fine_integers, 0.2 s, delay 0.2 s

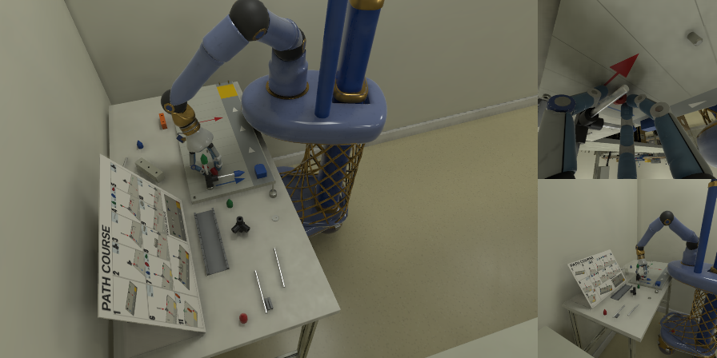R 290 324 42, -39 17 -90, -79 -56 24, 20, tips 0 -39 147, 7 3 148, -7 3 148. Base. Camera 69 1065 868, 4 -64 -77, -100 -5 -1
29009,32416,4154,26547,-14465,-6742,1999,0,-3938,14682,671,298,14800,-673,272,14772,0,0,0

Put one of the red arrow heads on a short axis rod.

29303,32647,4127,26556,-14468,-6740,55,0,-3186,14682,321,151,14715,-378,196,14707,1,0,0
